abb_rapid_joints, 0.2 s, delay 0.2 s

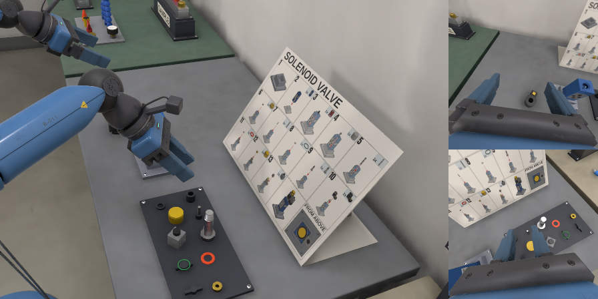R joints -29 0 95 -33 -71 -124, 525 -95 150, 60 -25 -76, -39 -92 0, 35. L joints 22 -23 121 19 -46 152, 456 311 218, 81 8 -58, 4 -100 -8, 94. Torso joints 845. Base. Camera 284 -674 709, 38 68 -63, 90 -44 7
T_ROB_R: MoveAbsJ [-29.4,0.3,95.4,-32.6,-71.4,-123.8], vmax, fine, tool0;
T_ROB_R: g_MoveTo 34.7;
T_ROB_L: MoveAbsJ [21.7,-23.4,121.2,18.5,-45.8,152.0], vmax, fine, tool0;
T_ROB_L: g_MoveTo 94.0;
Set_torso [845.0];
Set_base [0.0,0.0,0.0];

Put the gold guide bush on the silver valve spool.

T_ROB_R: MoveAbsJ [-16.4,-4.7,94.6,-31.0,-61.8,-128.2], vmax, fine, tool0;
Set_base [0.1,0.1,0.0];
